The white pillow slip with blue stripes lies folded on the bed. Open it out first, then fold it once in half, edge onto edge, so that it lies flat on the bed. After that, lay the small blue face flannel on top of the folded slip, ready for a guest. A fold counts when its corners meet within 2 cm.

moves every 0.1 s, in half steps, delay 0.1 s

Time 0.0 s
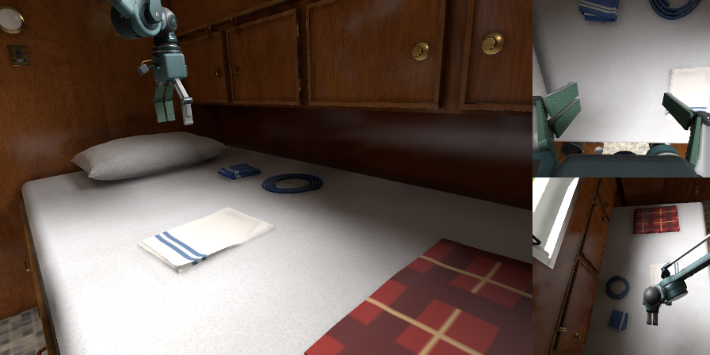C517 R423533527500600500561500421164e364379403

hold
R500506500
R500520500e500518500
R500534500e500534500
R500542500e500542500
R500536500e499540499
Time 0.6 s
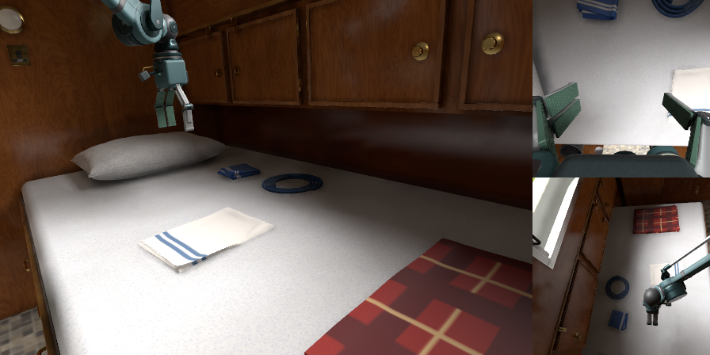C517 R423539527500600500561500421164e365382404

R500524500e498530496
hold
hold
hold
hold
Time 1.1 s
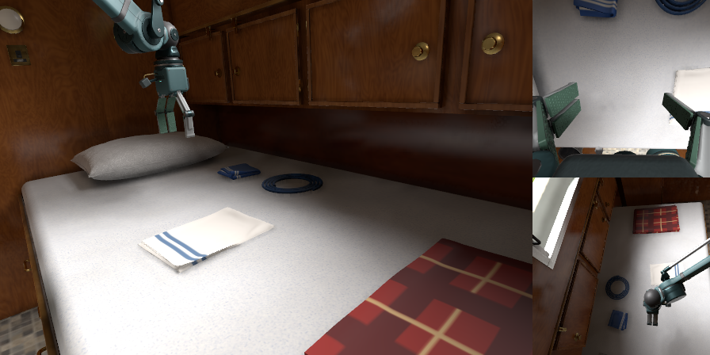C517 R423543527500600500561500421164e364389403

hold
R505508464500514500489
R509514427500530500478
R509516413500536500500
R509518416499536501467
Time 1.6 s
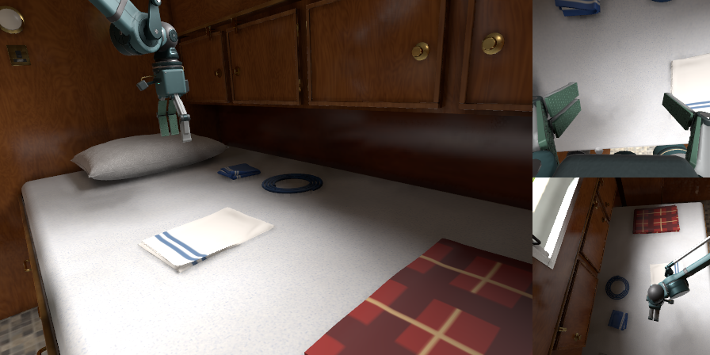C517 R424545517500600501549500413164e364386399

R512516416497534500500
R510516415497534500472
R510516415497536500500
R510516415497536500489
R510516417497534500500
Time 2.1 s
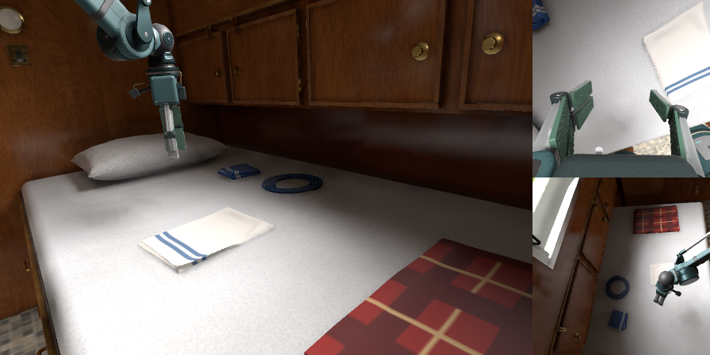C517 R427550494500600501516501401117e363381387

R510516415496534502489
R512516416496534502500
R512516416497534500490
R512516416496536499500
R510516415496534499489
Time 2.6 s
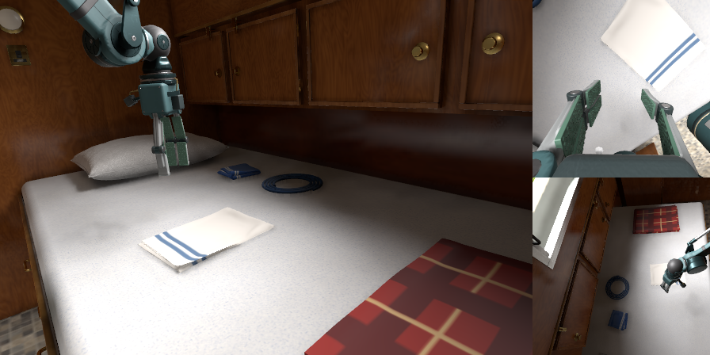C517 R429555470499600501483501401088e362377376

R510516415496534499500
R510516415496536502489
R510516417496536502500
R512516416496534499489
R510516415496534499500
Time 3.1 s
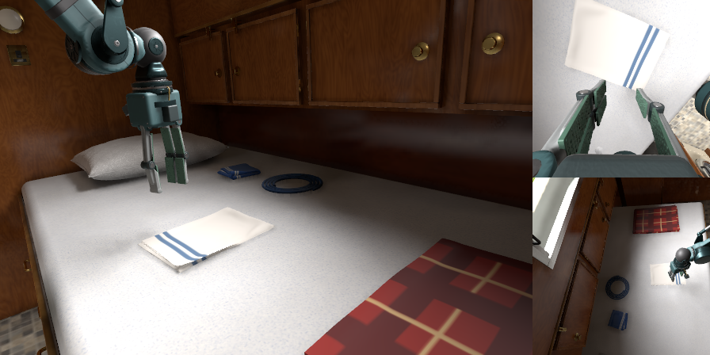C517 R432559447499600501451500413061e361375367

R510516415496534499491
R511516420496532499500
R510514430496530499500
R507508457496518499500
hold
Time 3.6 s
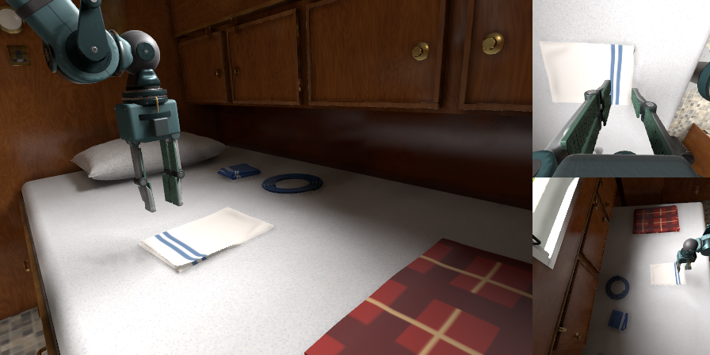C517 R434563426499600501428500431045e360373360

hold
R500500500497500500500
R499506499
R491540492
R485578484500502500500
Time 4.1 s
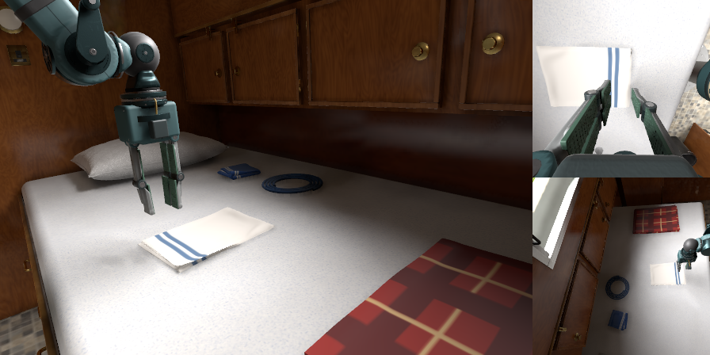C517 R434565425499600500428499431045e360373360

R487590485500504500500
R490582491
R496566496
R499548499497502503500
R500532500
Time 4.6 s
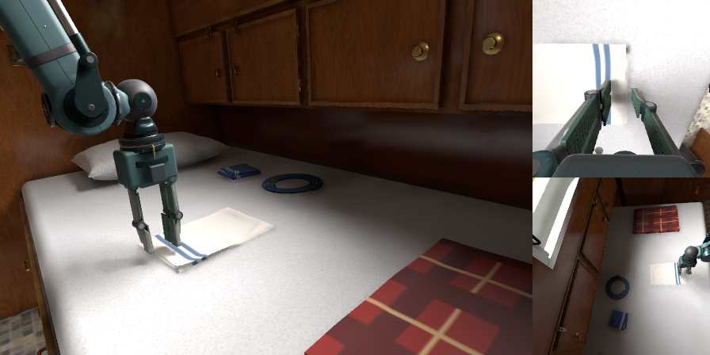C517 R431587423500600500426500433045e377381375

R500524500499500501500
R500512500
hold
hold
hold
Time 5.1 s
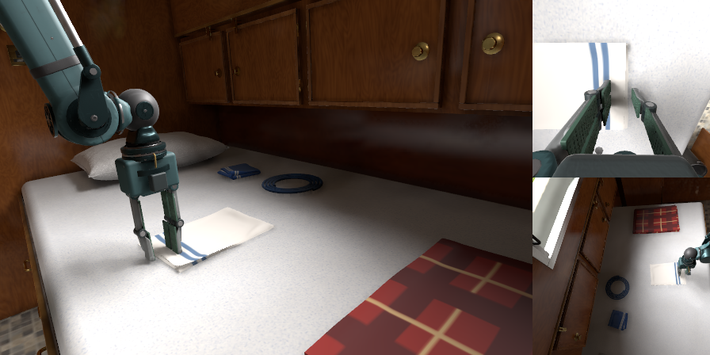C517 R431590423500600500426500433045e382384379

R500506500497500503489
R503506500497500503478
R504506504
R507506507499500501467
R509506508
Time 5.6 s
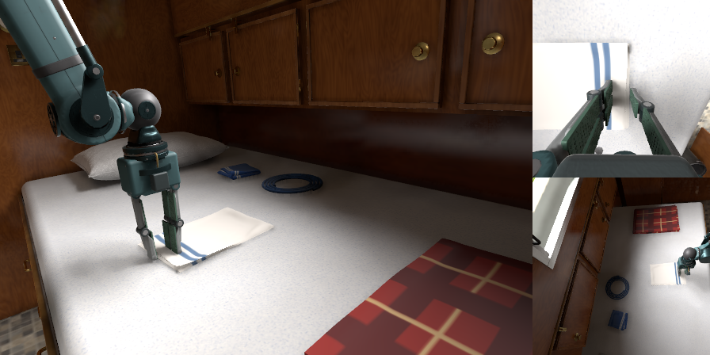C517 R432590423499600500426499433029e382384379

R509506508499500501490
R510504509499500501494
R510506509
R510506509
R510508509
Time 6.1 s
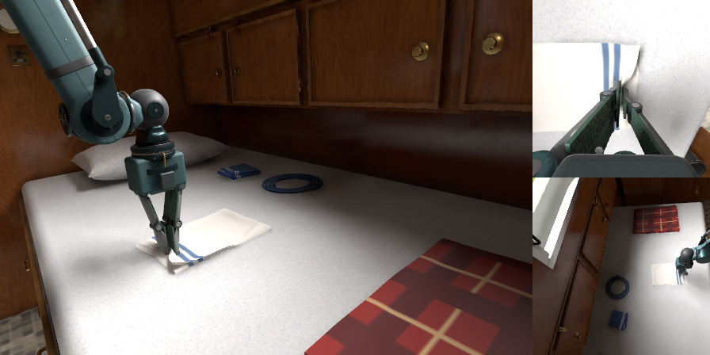C517 R434590425498600499426498433003e384385381

R507506507
R506504505501500499500
R510492507
R520474510
R531450517501502499500
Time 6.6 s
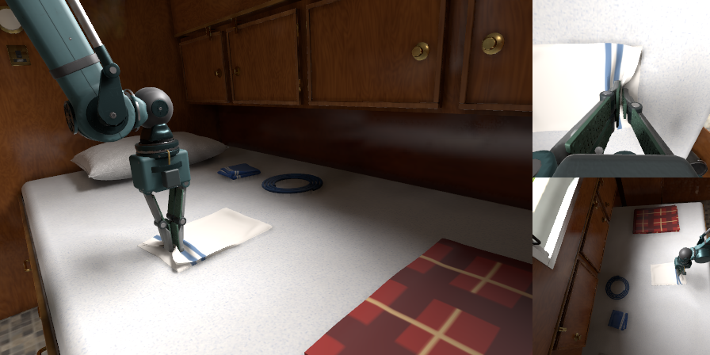C517 R437589427499600499426498433003e384385381

R539432525503504497500
R547422529
R551418530503502497500
R554418530503504497500
R554418530
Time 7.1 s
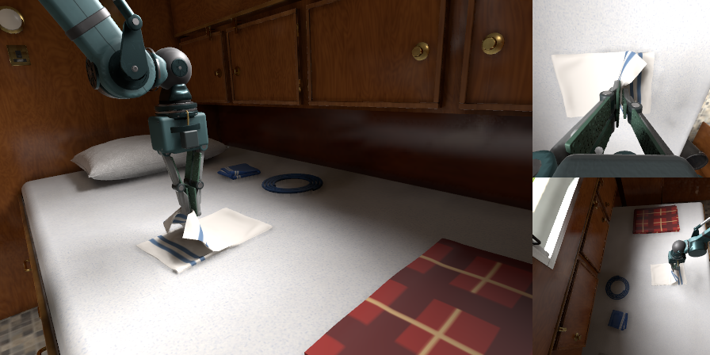C517 R449569434499600500424499435003e374379371

R555418531501502496500
R552424529503504494500
R532454518
R510486507503500497500
R501500501
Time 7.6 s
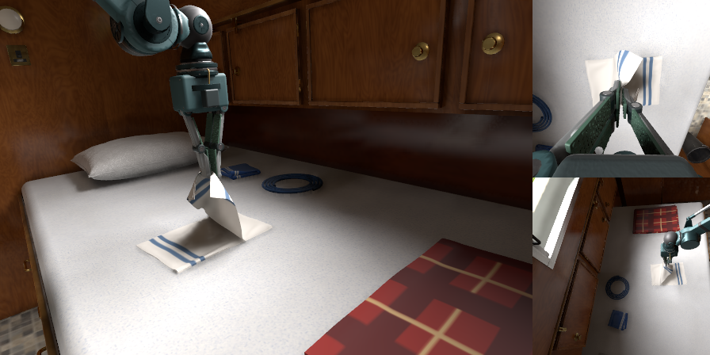C517 R461551441500600500423500437003e369376365

hold
hold
hold
hold
hold
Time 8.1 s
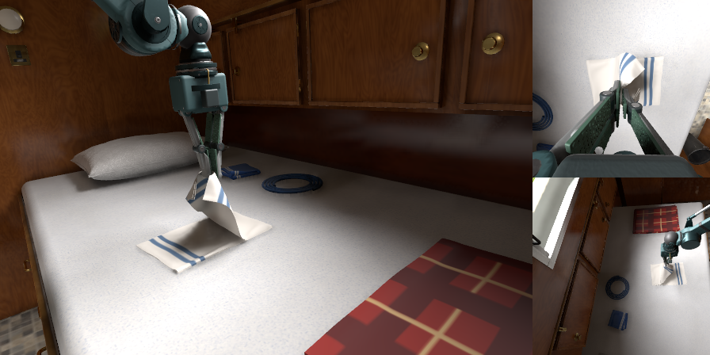C517 R461551441501600501423501437003e368376365

hold
hold
hold
hold
hold
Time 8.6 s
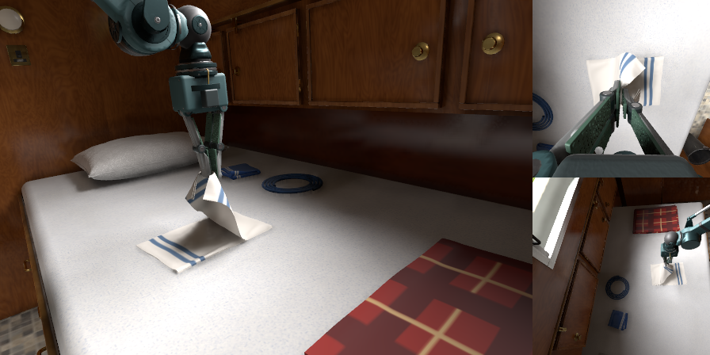C517 R461551441501600501423501437003e368376365

hold
hold
hold
hold
hold
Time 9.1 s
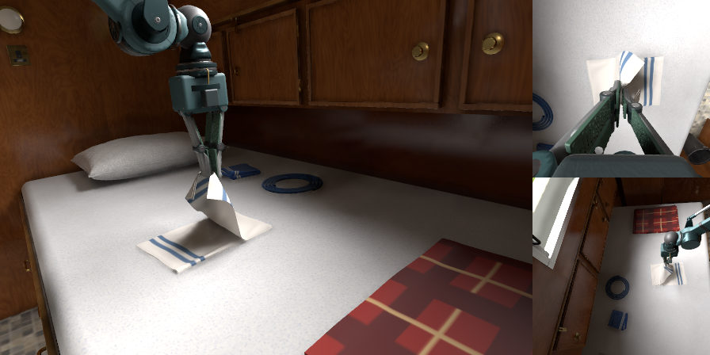C517 R461551441501600501423501437003e368376365

hold
hold
hold
hold
hold
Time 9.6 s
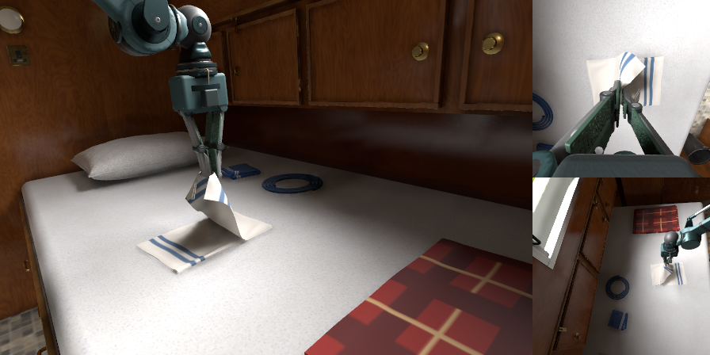C517 R461551441501600501423501437003e368376365

hold
R528472517500502500500
R557442533501504499500
R571436541501504499500
R573442542503504497500
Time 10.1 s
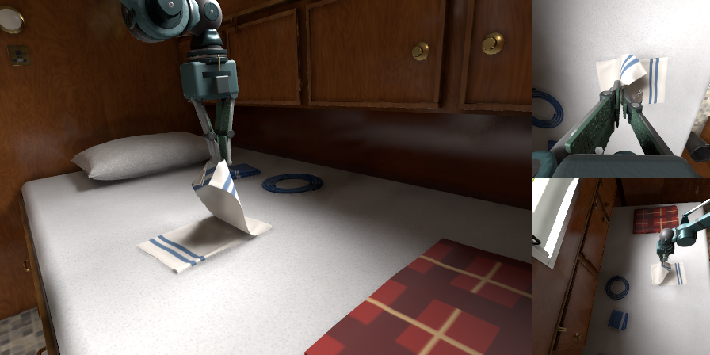C517 R469543445501600501422501438003e369376365

R577452546503504497500
R580460546503504494500
R586474548503506494500
R587486550505506494500
R592502551505504494500
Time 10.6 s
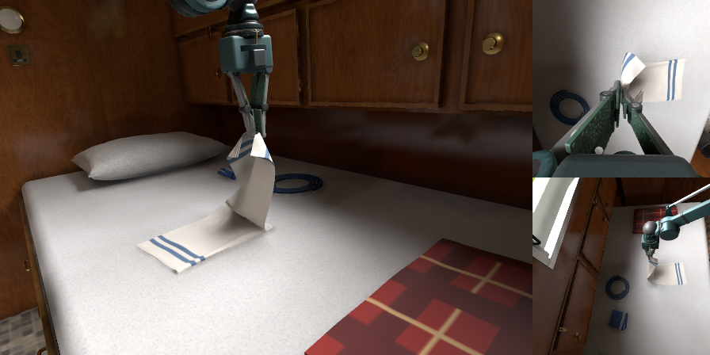C517 R491532458502600502419503442003e377380371

R589510551504504493500
R589518551505506491500
R587522550507506493500
R586528548507504493500
R583534549505504491500
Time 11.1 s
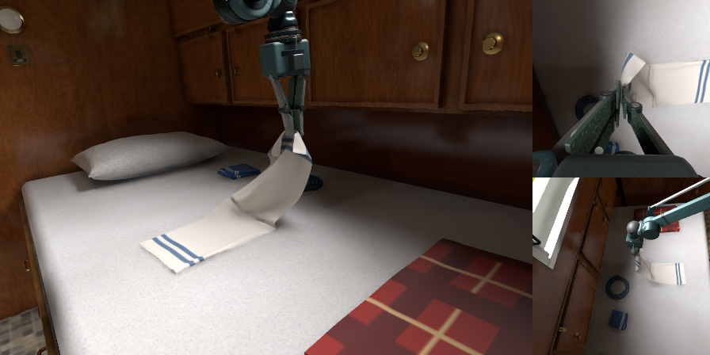C517 R515536472506600505417507445003e394390382

R581540547505504491500
R578550545507504493500
R571562538507504493500
R564572534507504493500
R555580531505504494500
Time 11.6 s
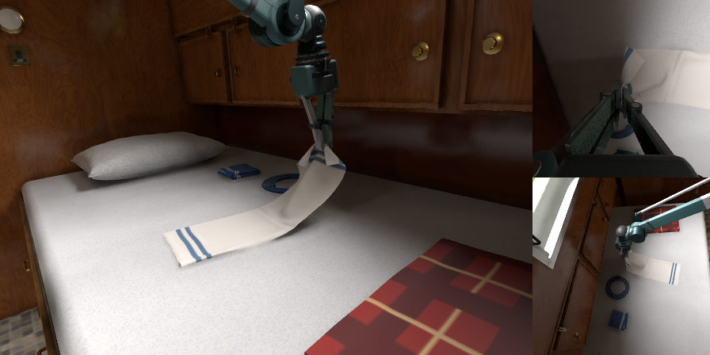C517 R535550483510599508415513449003e411404392

R548586528504504493500
R541590524504502493500
R533592520504502496500
R528592514503502497500
R520586510
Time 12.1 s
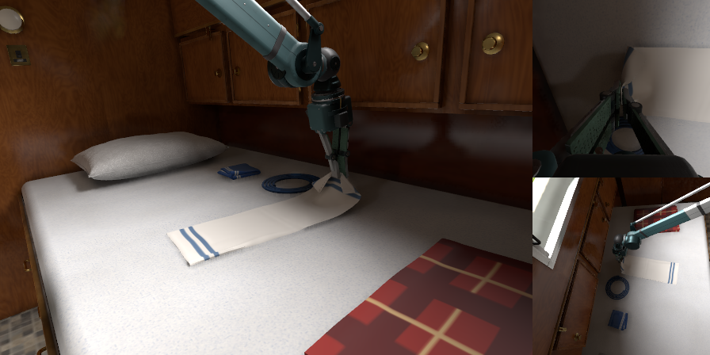C517 R547575490513599511414517452003e424420401

R512568508503500497500
R504548504
R501524501
hold
hold
